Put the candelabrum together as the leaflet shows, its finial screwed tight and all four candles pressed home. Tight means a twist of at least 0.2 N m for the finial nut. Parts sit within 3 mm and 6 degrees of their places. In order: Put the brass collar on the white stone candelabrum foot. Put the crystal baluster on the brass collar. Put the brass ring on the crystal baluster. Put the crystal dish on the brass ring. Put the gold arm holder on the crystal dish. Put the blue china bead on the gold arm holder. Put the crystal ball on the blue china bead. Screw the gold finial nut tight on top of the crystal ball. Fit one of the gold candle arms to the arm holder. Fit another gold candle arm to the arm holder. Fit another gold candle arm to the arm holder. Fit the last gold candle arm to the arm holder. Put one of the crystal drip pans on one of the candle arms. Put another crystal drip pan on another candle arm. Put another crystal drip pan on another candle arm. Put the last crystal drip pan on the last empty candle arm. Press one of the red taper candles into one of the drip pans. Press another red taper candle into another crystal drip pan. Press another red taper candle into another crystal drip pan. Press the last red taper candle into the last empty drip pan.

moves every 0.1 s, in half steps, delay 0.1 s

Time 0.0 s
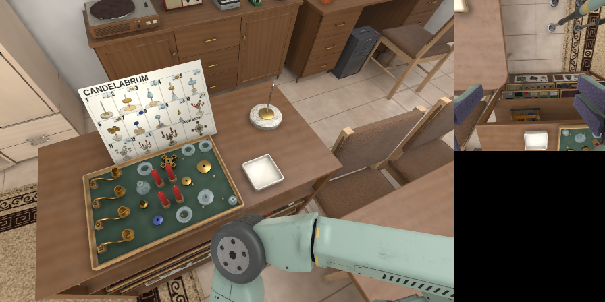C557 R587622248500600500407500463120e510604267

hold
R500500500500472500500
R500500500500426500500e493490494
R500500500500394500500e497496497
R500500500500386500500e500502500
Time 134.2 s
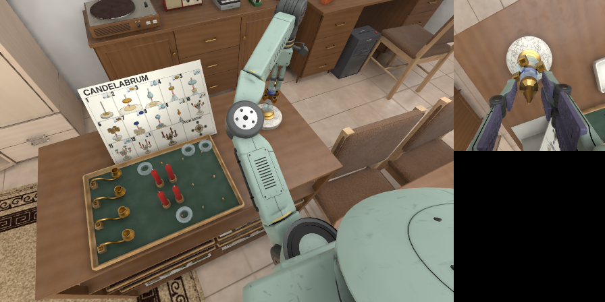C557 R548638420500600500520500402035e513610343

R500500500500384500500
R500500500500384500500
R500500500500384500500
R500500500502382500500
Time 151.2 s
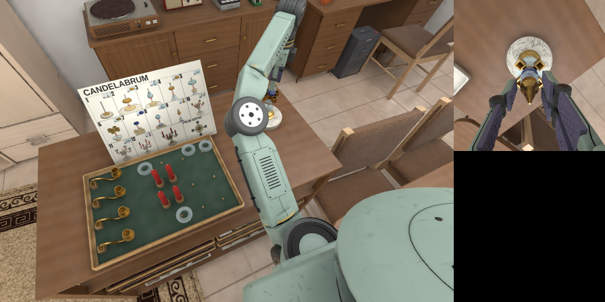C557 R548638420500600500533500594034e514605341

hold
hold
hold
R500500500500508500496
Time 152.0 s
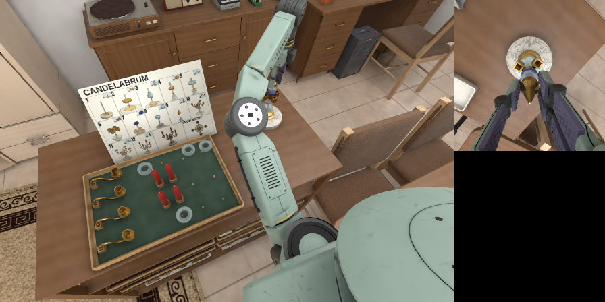C557 R548638420500600500567500574025e513606341

R500500500500608500500
R500500500500612500500
R500500500500610500500
R500500500500608500500
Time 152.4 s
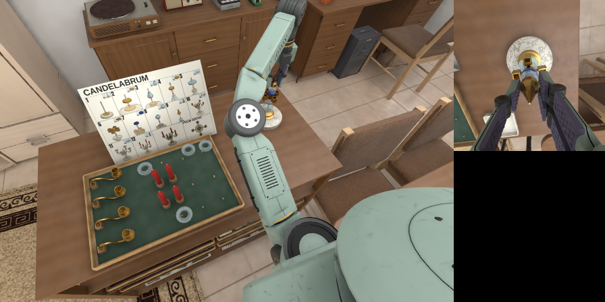C557 R548638420500600500600500506025e513608342

R500500500500610500500
R500500498500612500500
R500500498500610500500
R498500498500610500500
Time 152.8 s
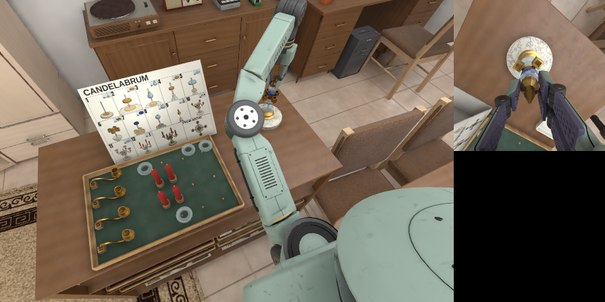C557 R548638420500600500575500434025e513610343

R498500500500608500500
R498500500500612500500
R500500500500612500500
R500500500500612502505
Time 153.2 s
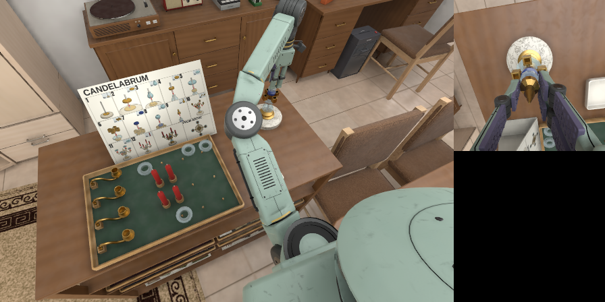C557 R548638420500600500506500400026e512612344

R500500500500608502500
R498500500500610500500
R498500500500612500500
R498500498500610500500
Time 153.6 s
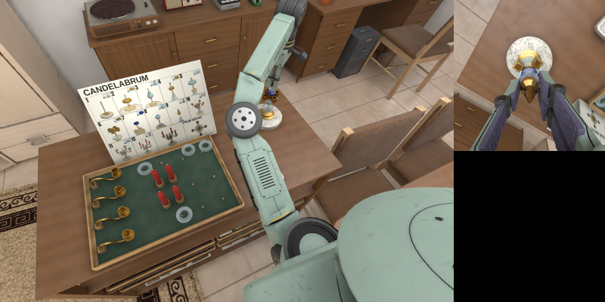C557 R548638420500600500435500424026e512613344

R498500500500612502500
R498500500500612502490
R498500500500612502500
R500500500500602500500
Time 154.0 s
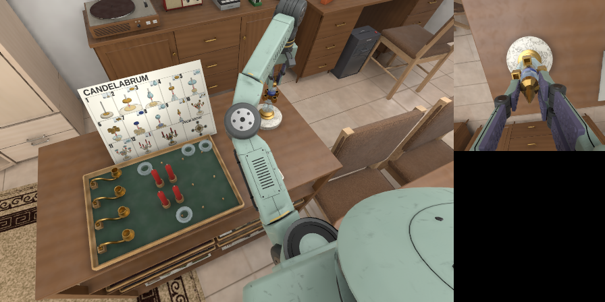C557 R548638420500600500400500492026e513614345

R498500500500568500500
R498500500500528500500
hold
hold
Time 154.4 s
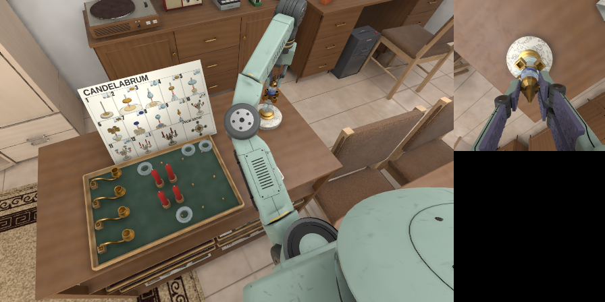C557 R548638420500600500405500531025e512614345

R500500500500502500515
R500500500500502500511
hold
hold
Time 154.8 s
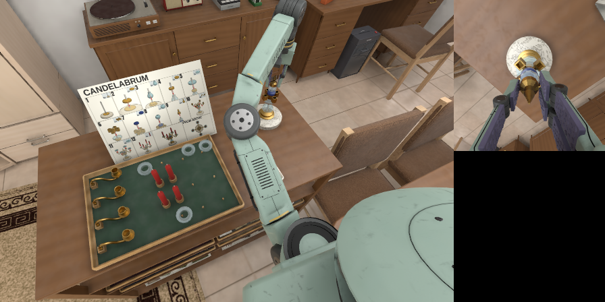C557 R547638420500600500405500532035e512614345

R500500500500494500500
R500500500500464500500
R500500500500430500500
R500502500500412500500
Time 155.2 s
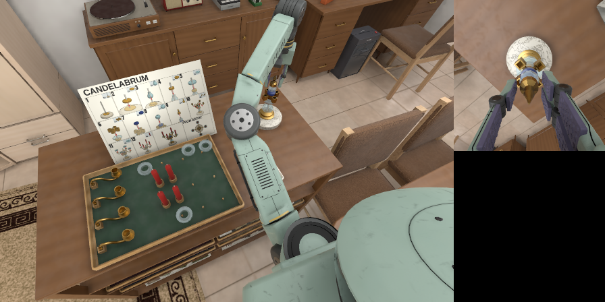C557 R548638420500600500401500516036e512614345

R500502500500408500500
R500500500500408500500
R500500500500408500500
R500500500500410500500e502502500
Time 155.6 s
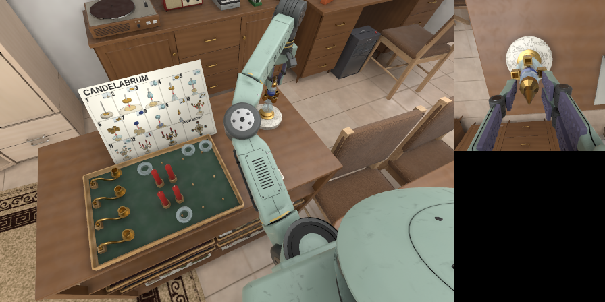C557 R548638420500600500412500453036e512613344

R500500500500412500500
R500500500500444500500
R500500500500478500500
hold
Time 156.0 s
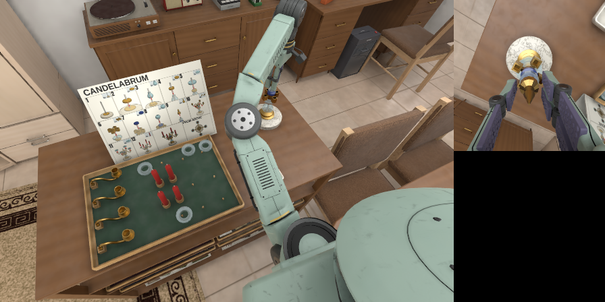C557 R548639420500600500445500417036e513613344

R500500500500500500487
hold
hold
hold
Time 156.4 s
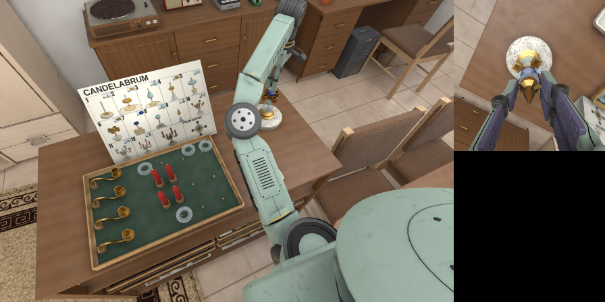C557 R548639420500600500445500416026e513613344

R500500500500506500495
R500500500500536500500
R500500500500570500500
R498500500500588500500
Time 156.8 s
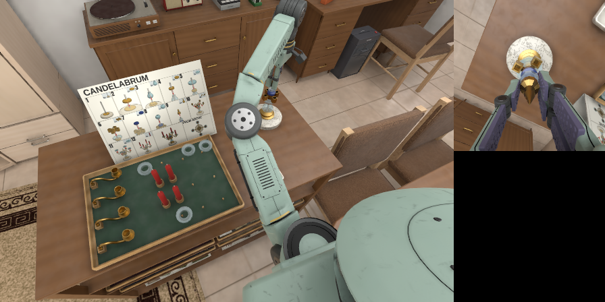C557 R548639420500600500433500426026e513614345

R498500500500594500500
R500500500500592500500
R500500500500594500490
R500500500500594502500
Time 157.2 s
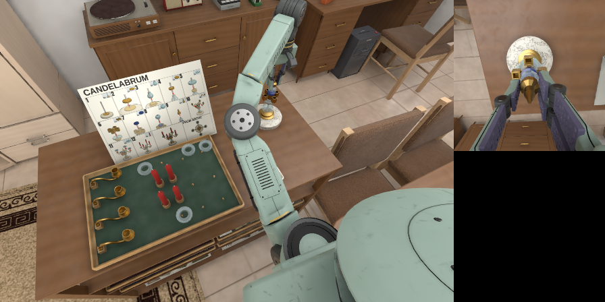C557 R548638420500600500402500483026e513614345

R500500500500586502500
R500500500500554500500
R498502500500522500500
hold
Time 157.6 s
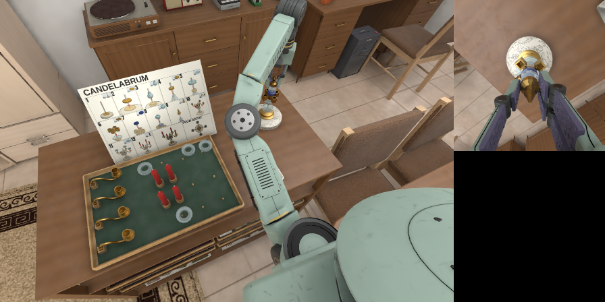C557 R548638420500600500405500530025e513615345

hold
hold
hold
R500500500500502500515
hold
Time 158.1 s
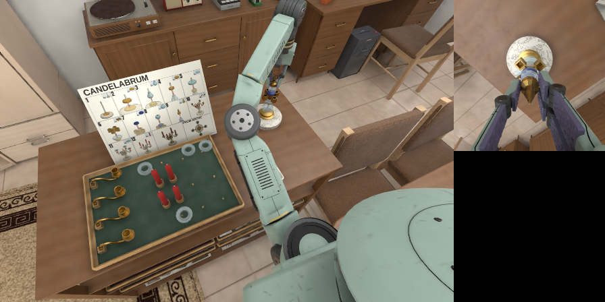C557 R548638420500600500405500531025e513615345

hold
hold
hold
hold
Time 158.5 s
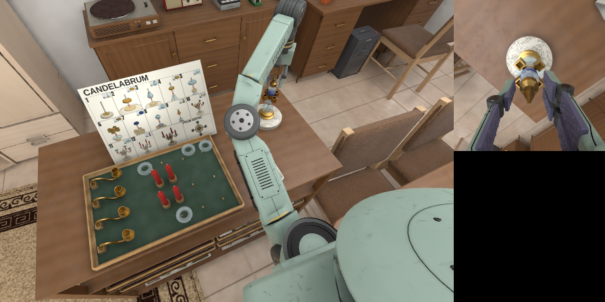C557 R548638420500600500405500532040e512615345

R500500500500474500500
R500500500500430500500
R500500500500398500500
R500500500500384500500
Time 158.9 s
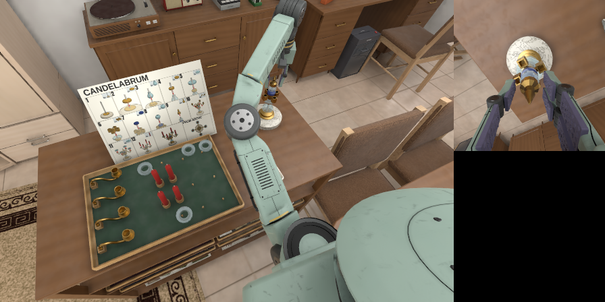C557 R548638420500600500400500491040e513614345

R500500500500382500500
R500500500500384500500
R500500500500382500500
R498500500500384500500
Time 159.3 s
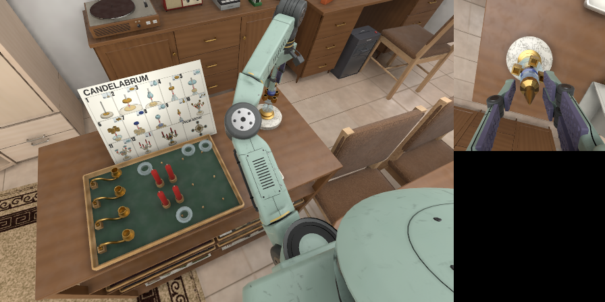C557 R548639420500600500441500419040e513613344

R500500500500384498500
R500500500500382498500
R500500500500384500500e500498500
R500500500500384500500
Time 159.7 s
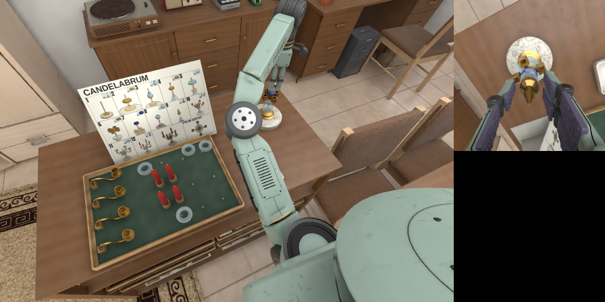C557 R548639420500600500520500402040e512612344

R500500500500408500500
R498500500500452500500
hold
hold
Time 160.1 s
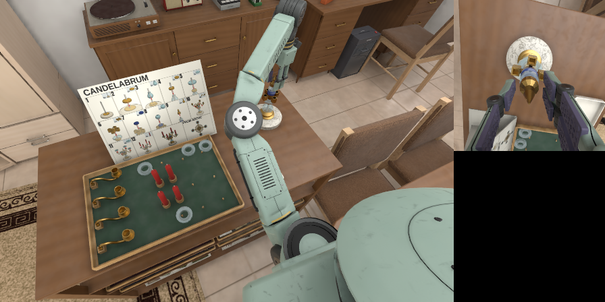C557 R548639420500600500558500419040e512611343

hold
R500474500
R500448500500500500500
R493436492500496500500
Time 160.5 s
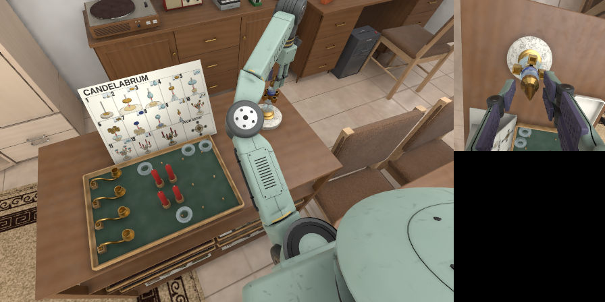C557 R547634420500600500558500418040e515609343

R483444482500492500503
R460462460500484500500
R440484440500476500497
R426502426500468500500
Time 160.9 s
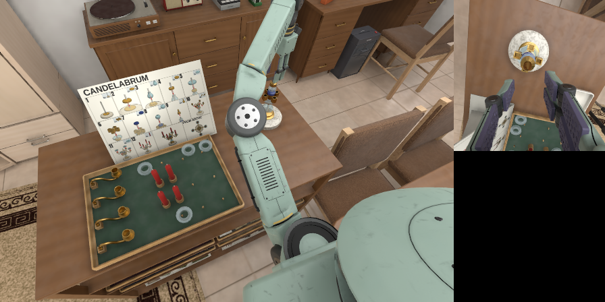C557 R540625412500600501566501425042e508604338

R421510421498464500495
R423516424498462500500
R425520424498460500500
R430520429498460500500
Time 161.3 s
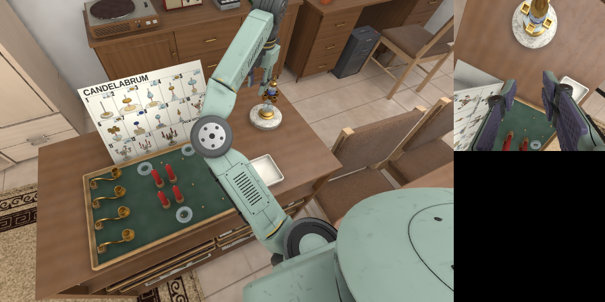C557 R525628397500600501584501445038e489605322

R431520432498460500500
R435518434498460500503
R440518438498462500497
R440518440498460500500
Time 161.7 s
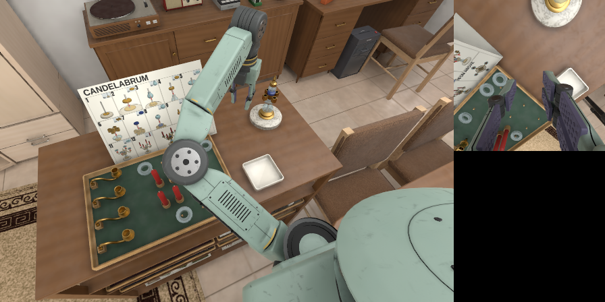C557 R512632383499600501596501470041e477606307

R441518442498460498493
R443516442498460498500
R445516445498462500500
R445516445498460500500
